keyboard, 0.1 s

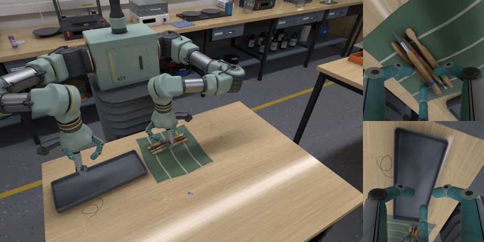R -305 552 499, 0 100 0, -22 0 97, 37, tips 0 -27 133, 23 13 133, -23 13 133. L -64 611 669, 0 100 0, 42 0 -91, 45, tips 0 31 133, 26 -16 133, -26 -15 133. Base. Camera 628, 0 61 79, 100 0 0

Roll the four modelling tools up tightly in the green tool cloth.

L> r4 s1 q1 x1
